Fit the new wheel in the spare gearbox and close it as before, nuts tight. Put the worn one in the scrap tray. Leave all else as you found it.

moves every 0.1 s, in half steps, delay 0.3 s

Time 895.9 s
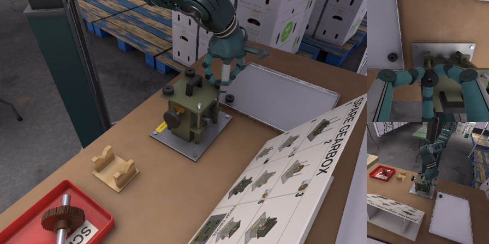C545 R527602391500600499409500458023t500486648i519511652m479512651e469546437

Rt500500499i501500500m501500500
Rt500499500m500500501
Rt500499500i501501500m499500500
R492500503t500500499i502501500m498501500
Rt500500499i502501500m497501500
Rt500493500i507504499m495503500
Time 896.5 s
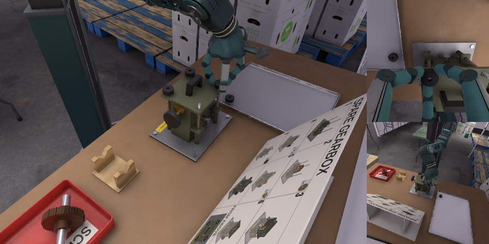C545 R526602391501600500409500459028t500482650i520511652m478513652e469546437

Rt500490502i507504500
Rt500488502
Rt500494502i502501501
R500492500500496500500
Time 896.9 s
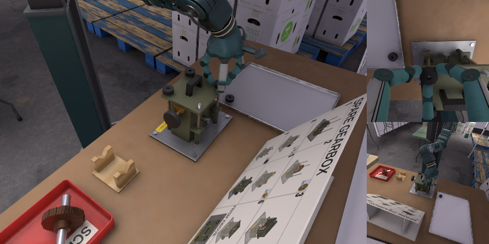C545 R526602392500600500408500460037t500477650i524514652m475514652e469546437

R500478500500492500500
R500476498500492500500
R500486498
hold
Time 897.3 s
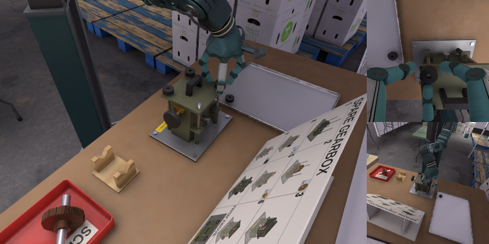C545 R525600392500600500409500458047t500468652i528516653m473516652e469546437

hold
hold
hold
hold
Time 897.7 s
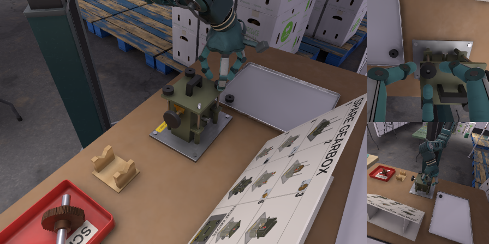C545 R525598391500600500410500456046t500469652i527516653m473516652e469546436

hold
R502502502
hold
R500500500
hold
R500496502500498500500t500502500i498499499m501499500
R505484510500490500500t500503499i495497498m504498499
R512474519500480500500t500511496i485491494m513492495
R523482536500478500500t500502500i498499500m502499500
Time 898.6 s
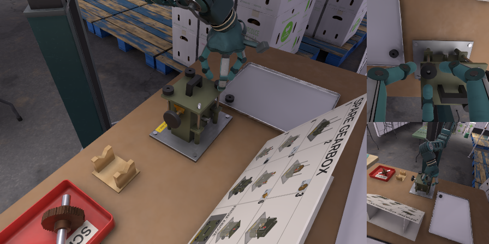C545 R525598392500600500410500456046t500469652i527516653m473516652e469546436

R534496550500480500500t500508498i491495497m509495497
R537510557500480502500t500495502i507504503m494504503
R535518557500480502500
R528532552500484500500t500494502
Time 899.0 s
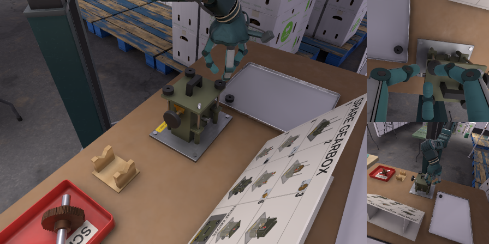C545 R529594397500600500417500444030t500475651i519511650m480512650e472546438

R522544546502488498500
R517554543502488498500
R515558541500490500500
R513560535500492500500
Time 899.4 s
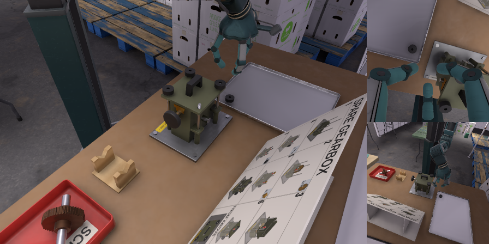C545 R536600409500600499425499433040t500471652i524514652m475514652e474546442

R510560527500492498500
R505556516
R502554506500498500500
R502556502
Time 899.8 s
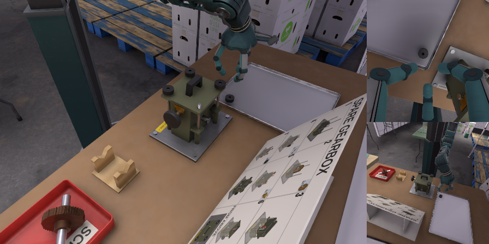C545 R539613418499600500431500428041t500471652i525514652m475514652e475547445

R502554502500498500500
R500534502
hold
hold
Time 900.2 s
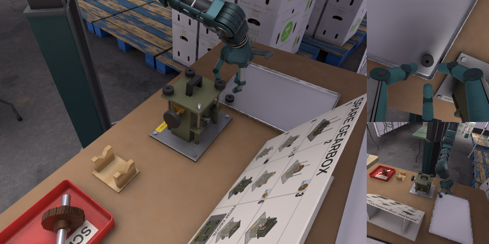C545 R540625419499600500432500427041t500471652i525514652m475514652e479544443

hold
R502514500500496498500t500502500i499499500m501499500
R506530500500494500500t500505499i494497498m506497498
R506530500500496500500t500501500i499499500m501499500
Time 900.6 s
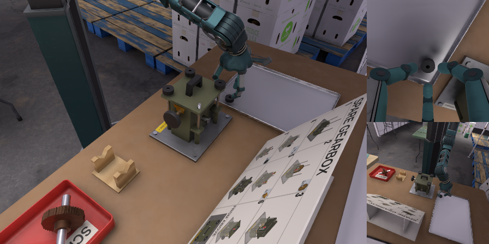C545 R540628420499600500433500426041t500471652i525514652m475514652e479544442

R502524500
R500522502
R498518502
R498510500
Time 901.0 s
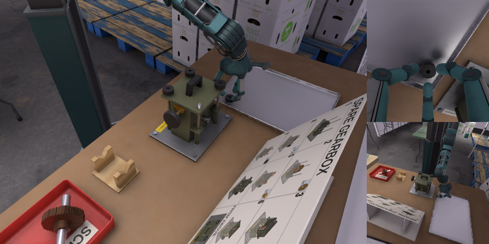C545 R541634419500600500435500424035t500474652i522513652m478513652e484541439

hold
hold
hold
Rt500502500i498499500m502499500
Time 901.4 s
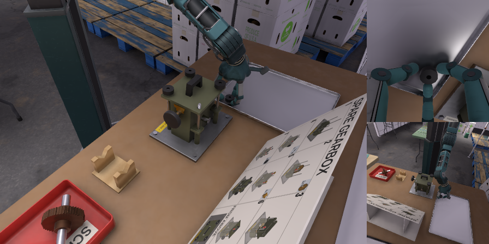C545 R541637420500600500435500424038t500473652i523513652m477514652e487538437

Rt500505500i496498500m504498500
hold
Rt500505500i496498500m504498500
Rt500504499i495497498m505497498
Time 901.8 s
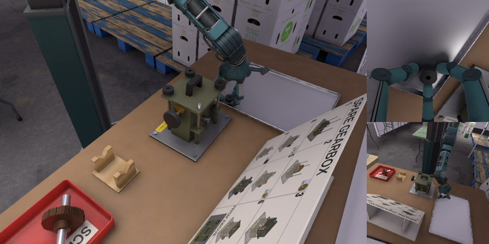C545 R541637420500600500435500424034t500474652i522513652m478513652e487538437

Rt500514493i481489490m518489490
Rt500524486i470483479m530483479
Rt500525486i469482478m531482478
Rm532482478
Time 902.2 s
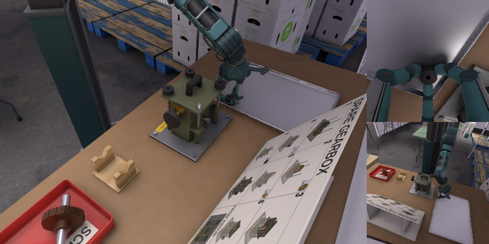C545 R541637420500600500435500424026t500479652i518511652m481511652e487538437

Rt500525486i468482476m534480475
hold
R500496500
R500482500
R500466498
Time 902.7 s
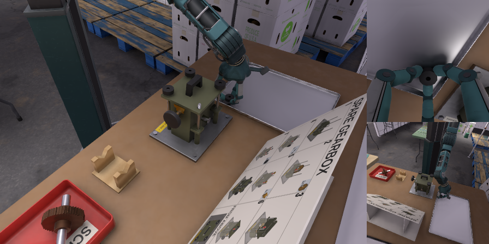C545 R541637420500600500435500424023t500481651i517510651m481511651e487538437

R500454496500502500500
R500446494
R499434492t500524486i469483477m533481475
R499424488
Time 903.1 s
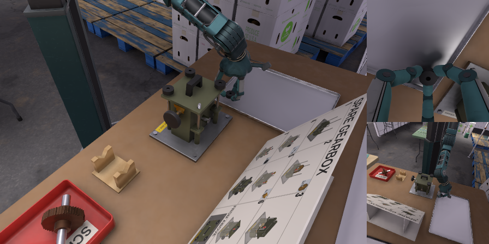C545 R541630419500600500434500425023t500481651i517510651m481511651e481543441

R499418484
R496418478
R489422467i468483477m534480475
R480428455500498502500i468483476m534480474
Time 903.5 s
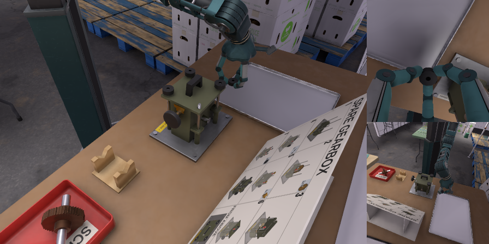C545 R541614417501600500434500425023t500481650i517510651m481511651e477546443

R476434448500496502500
R473442440500496500500
R469456434500496500500i468483476
R464474431500494502500i468483476
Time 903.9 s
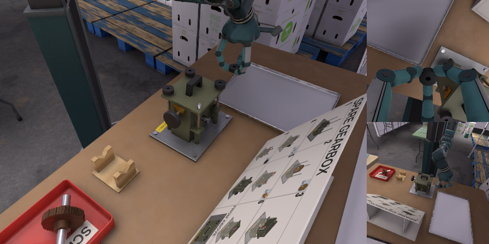C545 R537598408500600500435500424023t500481650i517510651m481511651e476544439

R456488429500492502500i468483476
R450498428500492500500i468483476
R451500432500494500500i468483476
R453500435500494502500i468483476
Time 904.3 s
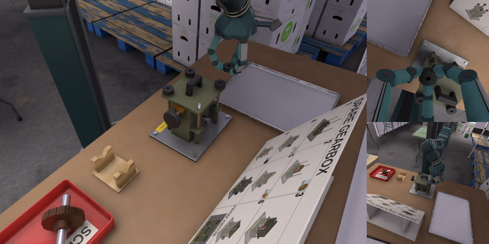C545 R529591392500600500439500421023t500481650i517510651m481511651e476540430

R455502443500494502500i468483476
R460504451500496500500i467483476
R463504457498496500500i467483476
R465504463498496500500i467484476
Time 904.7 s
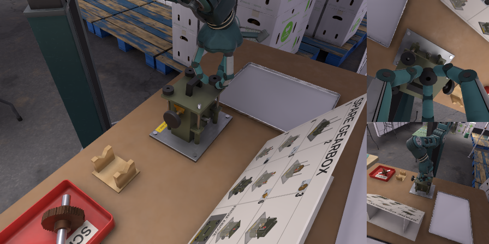C545 R518591378500600500443500418023t500481650i517510651m481511651e474535420

R478502478i467484476
Ri467484476
R500498500500500502500i467484476
Ri467484476
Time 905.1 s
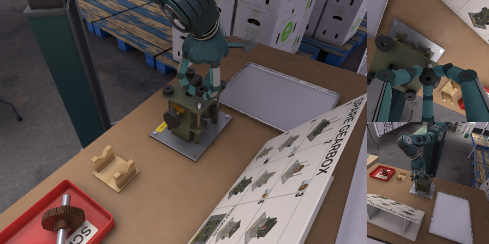C545 R511592370501600500445500417023t500481650i517510651m481511651e472532415

Ri467484476
R500502500i467484477
R502512500500496500500i467484477
R504522500500492500500i467484476
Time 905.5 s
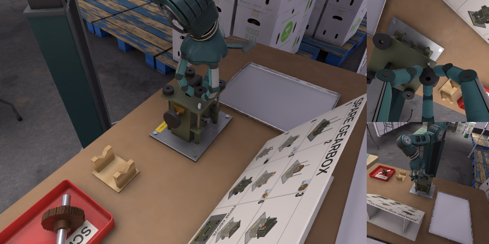C545 R511592370500600500445500417023t500481650i517510651m481511651e472532415

R502524500500490500500i467484477
R502522500500492500500i467484477
R500512500i467485477
Ri467485477
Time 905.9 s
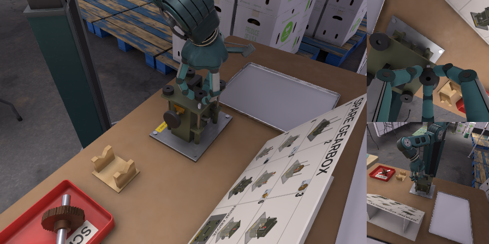C545 R511596370500600500449500414023t500481650i517510651m481511651e473531413

Ri467485477
R500500500i467485477
Ri467485477
Ri467485477
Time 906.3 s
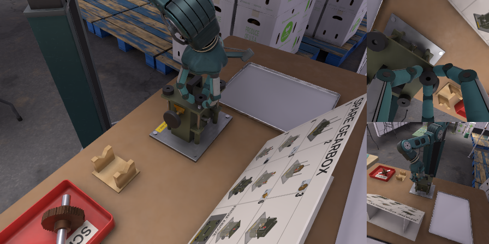C545 R511598370500600500450500413023t500481650i517510651m481511651e473530413

Rt499524487i467485477
R500504500t499524487i467485477
R500510500t499524487i467485477m535480473
R498512502t499524487i467485477
R498512502t499523487i467486477m534480474
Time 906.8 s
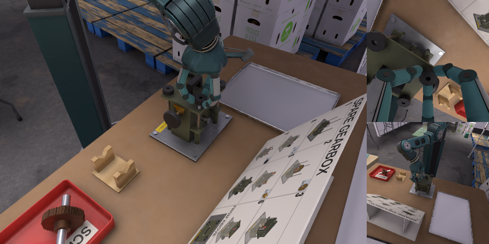C545 R512598370500600500450500413023t500481651i517510651m481511651e473530413

R498514502t499523487i467486478
R498514502500498500500t499524487i467485477
Rt499524486i466485476m535480473
Rt499525486i466485476
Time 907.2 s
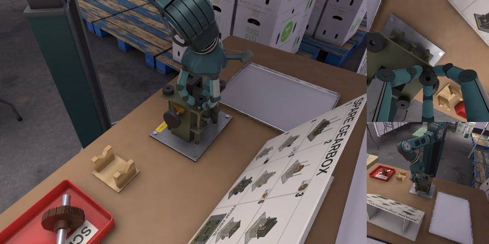C545 R511599370500600500450500413023t500481650i517510651m482511651e473529412

R498512502t499525486i466485476
R498506502t499525486i466485476
R498502504t499525486i466485476
R498500504t499525486i466485476
Rt499524486i466485476
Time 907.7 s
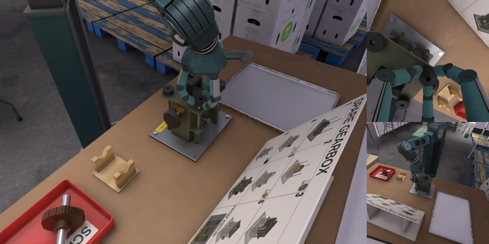C545 R511599370500600499451499413023t500481650i517510651m482511651e473530413

R498504504t499524486i466485476
R498508504t499524486i466485476
R500510504t499524486i466485476
R502508504t499524486i466485476
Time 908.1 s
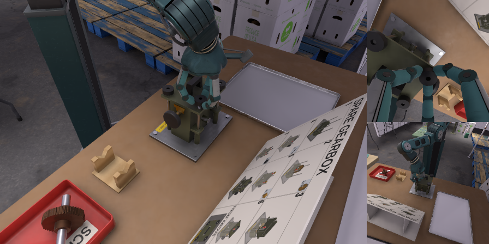C545 R511599370500600500451500413023t500481650i517510651m482511651e473531413

R502504504t499524486i466485476
Rt499524486i466485476
Rt499524486i466485476
R502500504i466485476
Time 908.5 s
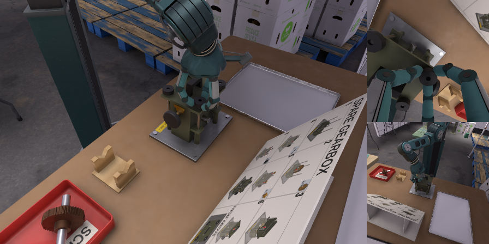C545 R511600370500600500451500413023t500481650i517510651m482511651e473530413

Ri466485476
R502500504500502500500t499523487i466486477m534480474
R502502502500516500500t499522488i467486478m533481475
R502504502502530500500t499522488i468487479m533481476
R502502502502536498500t499521489i469488480m532482477
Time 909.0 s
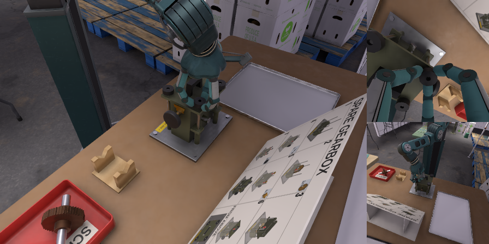C545 R511600370500600500451499413023t500481650i517510651m482511651e473530413

R502502502500538498500t499521489i469488480
R502502502500538500500t499520489i469488480
R502502502500538500500t499520490i470488481m531482478
R502502500500538500500t499520490i470488481
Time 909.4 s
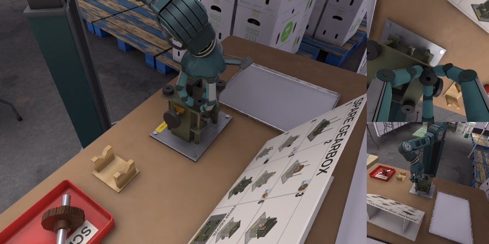C545 R511601370500600500433500426023t500481651i517510651m482511651e470534416

R502502500500538500500t499520490i470489481
R502502500500538500500t499520489i470489481
R502502500500538498500t499520489i470489481
R502502500500538498500t499520489i470489481
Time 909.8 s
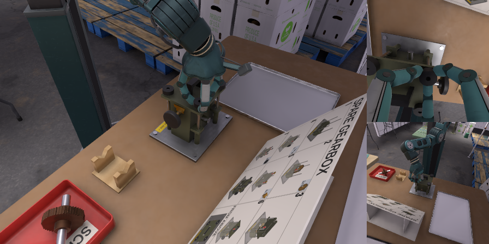C545 R511601370500600500415500448023t500481651i517510651m482511651e468538421

R502504498500536500500t499520489i470489481
R504502498498522500500t499520489i470489481
Rt499520490i470489482
Rt499520490i470489482
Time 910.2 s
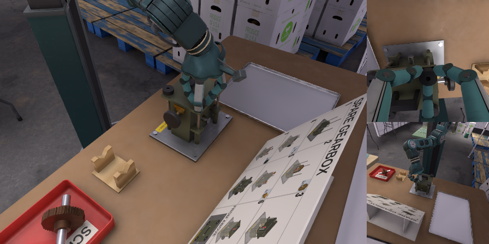C545 R511601370500600500404500474023t500481651i517510651m482511651e466541425

R504502498500500500500t499520490i470489482
Rt499520490i470489482
Rt499515493i478490487m524486485
Rt500505498i492497497m509495496
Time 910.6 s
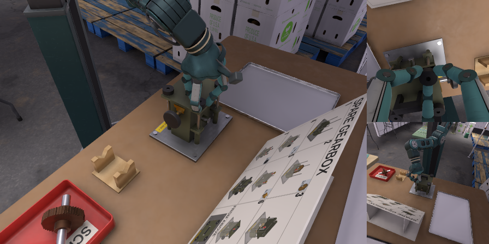C545 R511601370500600500402500480025t500480651i517510651m480511651e465542426

Rt500499500i501500500m500500501
Rt500499500m499500500
R502504500t500498500i501501500m499500500
Rt500498500i501501500m499500499
Rt500494500i506503500m496502499
Rt500492501i508505501m494504500
Rt500493501i507504501m494504501
Rt500495501m497502501
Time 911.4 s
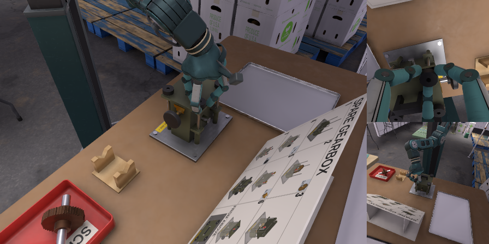C545 R511601370500600500402500480030t500478651i519511651m478513652e465542426

R500498500500498500500
R498498500500486500500
R496496500500472500500
R496498502500456500500
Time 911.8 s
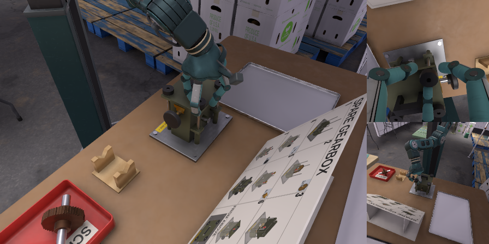C545 R511601370500600500402500480045t500470652i526515652m472516652e466542426

R498500502500442500500
R500500500500438500500
R500500500502440502500
R500500500502442502500
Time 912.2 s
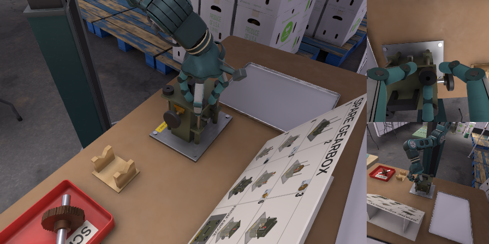C545 R511601370500600499411500455046t500469652i527515652m473516652e467539421

R500498500500446500500
R500498500500448500500
R500498500500450500500
R500498500500452500500
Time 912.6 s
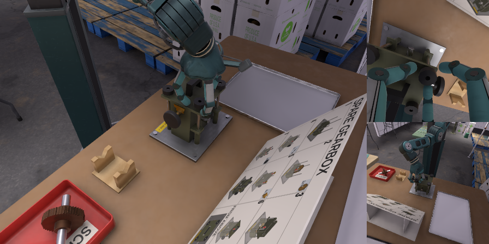C545 R511601370500600500440500420046t500469652i527515652m473516652e472531414

R502500500500456500500
R502500502500472502500
hold
hold
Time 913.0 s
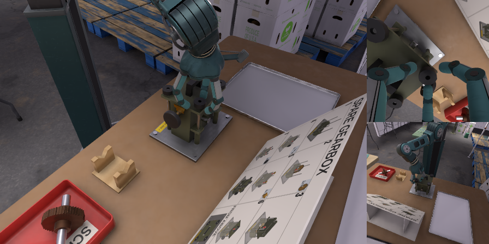C545 R511601370500600500474500403046t500469652i527515652m473516652e477524409

Rt500502500i498499500m502499500
Rt500508500i493496500m507496500
Rt500511500i490494500m510494500
Rt500510500i491495500m510494500
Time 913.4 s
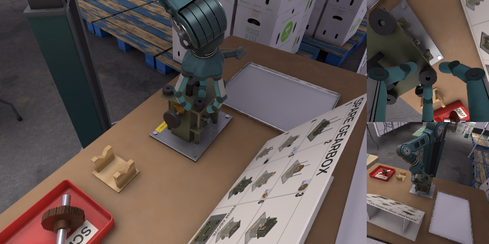C545 R511601370499600500482500402046t500469652i527515652m473516652e478523408

Rt500506498i492496497m508496497
R500500500t500513493i483490490m518490490
Rt500522487i472484480m528484480
Rt500518491i477487486m523487486
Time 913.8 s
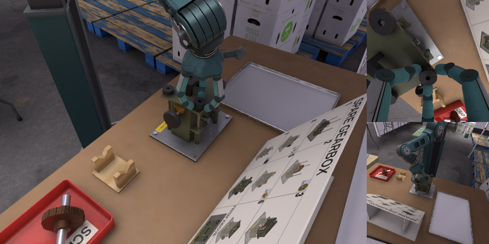C545 R511600370499600500482500402028t500479653i519511653m480512653e478523408

R500498500500502498500t500516492i480488488m521488488
R500498500500516498500
R500500500500530500500
R500500500500540500500
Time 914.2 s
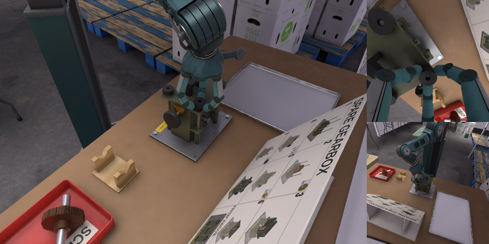C545 R511601370500600500482500402024t500480651i517510651m481511651e477524408

R500500500500544500500
R500500500500548500500
R500500500500550500500
R500500500500550500500
